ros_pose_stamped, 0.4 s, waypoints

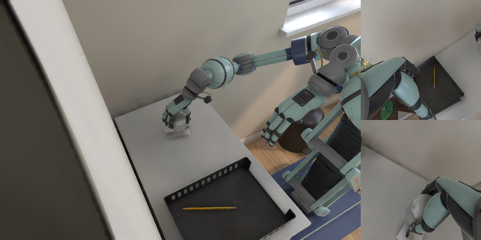R 678 -347 91, 1 1 -100, 99 -17 1, 55, tips 15 9 125, 21 78 125, 4 80 125, -13 73 121. L 504 -3 314, 0 0 -100, -100 0 0, 96, tips 15 12 123, 21 -106 124, 4 -106 125, -13 -107 122. Camera 917 274 844, -25 -62 -74, -89 44 -7
right_pose: {position: {x: 0.6781, y: -0.3475, z: 0.0906}, orientation: {x: 0.765, y: 0.644, z: 0.006, w: 0.002}}
right_gripper: {position: 0.0551}
right_thumb: {thumb_x: 0.0153, thumb_y: 0.0089, thumb_z: 0.1246}
right_index: {index_x: 0.0210, index_y: 0.0783, index_z: 0.1251}
right_middle: {middle_x: 0.0039, middle_y: 0.0796, middle_z: 0.1254}
right_ring: {ring_x: -0.0125, ring_y: 0.0733, ring_z: 0.1213}
left_pose: {position: {x: 0.5039, y: -0.0033, z: 0.3142}, orientation: {x: -0.707, y: 0.707, z: 0.001, w: 0.000}}
left_gripper: {position: 0.0960}
left_thumb: {thumb_x: 0.0150, thumb_y: 0.0120, thumb_z: 0.1231}
left_index: {index_x: 0.0211, index_y: -0.1056, index_z: 0.1242}
left_middle: {middle_x: 0.0040, middle_y: -0.1062, middle_z: 0.1253}
left_ring: {ring_x: -0.0126, ring_y: -0.1069, ring_z: 0.1215}

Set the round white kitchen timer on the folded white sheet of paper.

right_pose: {position: {x: 0.6819, y: -0.3740, z: 0.0786}, orientation: {x: 0.765, y: 0.644, z: 0.006, w: 0.002}}
right_gripper: {position: 0.0401}
right_thumb: {thumb_x: 0.0153, thumb_y: 0.0240, thumb_z: 0.1235}
right_index: {index_x: 0.0212, index_y: 0.0700, index_z: 0.1241}
right_middle: {middle_x: 0.0046, middle_y: 0.0735, middle_z: 0.1242}
right_ring: {ring_x: -0.0124, ring_y: 0.0720, ring_z: 0.1210}
left_pose: {position: {x: 0.5036, y: -0.0034, z: 0.3144}, orientation: {x: -0.707, y: 0.707, z: 0.000, w: 0.000}}
